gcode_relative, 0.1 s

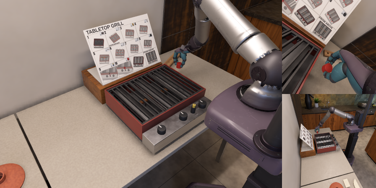R 622 -245 137, 0 0 -100, 100 -4 0, 24, tips 15 26 124, 24 64 125, 6 66 125, -10 43 56, -22 42 51. Base. Camera -126 641 833, 61 -48 -64, -62 -79 1

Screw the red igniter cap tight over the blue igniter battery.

G91 G1 X-0.1 Y-0.1 Z5.7 A0.0 B0.0 C0.0 S9.2
